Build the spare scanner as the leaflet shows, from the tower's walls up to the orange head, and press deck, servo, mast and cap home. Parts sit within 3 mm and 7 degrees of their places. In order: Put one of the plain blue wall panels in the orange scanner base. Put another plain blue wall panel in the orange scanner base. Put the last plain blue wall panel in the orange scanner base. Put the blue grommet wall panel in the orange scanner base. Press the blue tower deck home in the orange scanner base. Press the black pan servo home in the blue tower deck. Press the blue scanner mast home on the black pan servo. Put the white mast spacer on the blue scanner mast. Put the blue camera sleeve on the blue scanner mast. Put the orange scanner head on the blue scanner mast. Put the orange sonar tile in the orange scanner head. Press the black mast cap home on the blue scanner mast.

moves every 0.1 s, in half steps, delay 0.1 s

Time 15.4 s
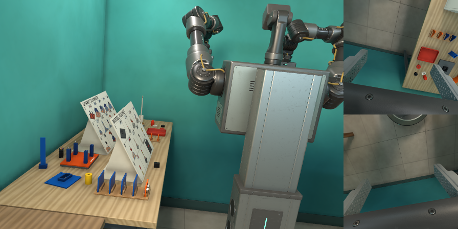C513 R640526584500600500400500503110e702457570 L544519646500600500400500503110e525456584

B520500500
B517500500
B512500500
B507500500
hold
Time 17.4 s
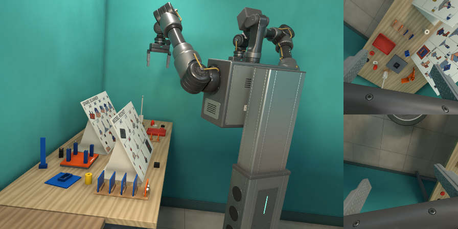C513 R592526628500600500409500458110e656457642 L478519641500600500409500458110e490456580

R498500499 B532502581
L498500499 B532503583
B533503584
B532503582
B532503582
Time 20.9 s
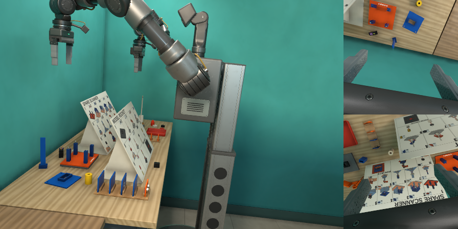C513 R457526608500600500496500400110e470457669 L395519512500600500496500400110e454456493

E511591
E508570
hold
hold
hold
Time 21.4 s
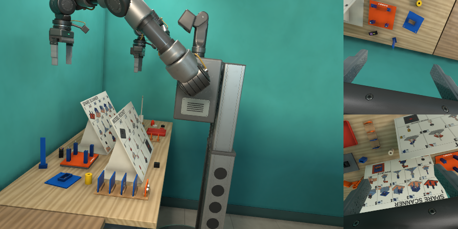C513 R457526608500600500496500400110e470457669 L395519513500600500496500400110e454456493

hold
hold
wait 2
L506510498500506500497
L512524494500514500490e511492468
L520538489500522500500e520488455
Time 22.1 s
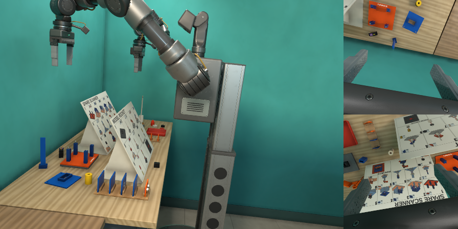C513 R457526608500600500496500400110e470457669 L395521513500600500493500400110e454456492

L527548485500530500485e518494447
L529554485500532500500
L527554485502532500494
L526556487502532500500
L526554485500532500493
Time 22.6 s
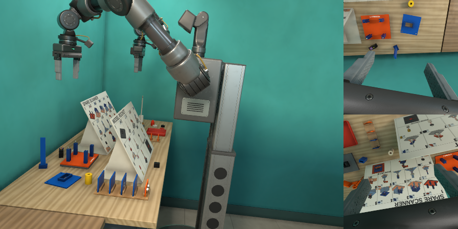C513 R458526608500600500496500400110e470457669 L402534509500600500467500406087e457456478

L527554485500532500500e494526454
L527554485500532500493e492532454
L525556483500532500500e495528458
L525556483500532500497
L522544487500526500500e495526468
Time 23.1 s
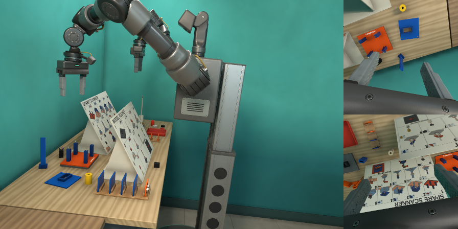C513 R457526608500600500496500400110e470457670 L409549505500600500440500420070e456463467

L516530491500518500500e493530472
L508514496500510500500
hold
hold
hold
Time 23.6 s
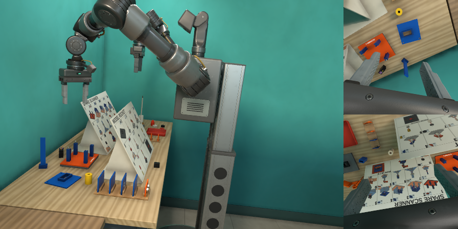C513 R457526608500600500496500400110e470457669 L411554503500600500431500427070e455468461

hold
L506510494500506500497
L514520486500514500494
L523532477500524500500
L529540473502530500495
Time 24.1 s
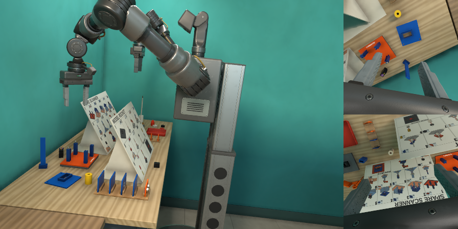C513 R457526608500600500496500400110e470457669 L413557501500600500426500432064e455469459

L531544471502534498500e504536456
L529544469500534498496e503540458
L527542469500534500500
L529542471500534500496
L531542471500534500500
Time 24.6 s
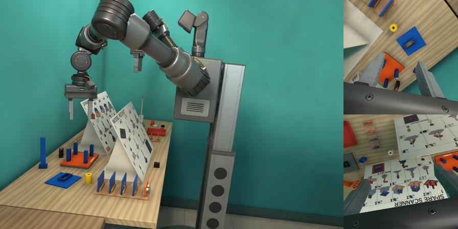C513 R457526608500600500496500400110e470457669 L421568493500600501409501458051e457477449

L531544471500534500496
L531544471500534500500
L529544471500534500495
L529542471500534500500e511540466
L527540471500532500500e511550464
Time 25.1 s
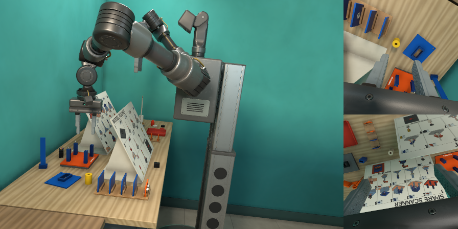C513 R457526608500600500496500400110e470457669 L428580486500600501401500488042e460484441

L521532475500526500500e511542470
L517524481500520500500
L508512492
L502504498
L500500500498500500500
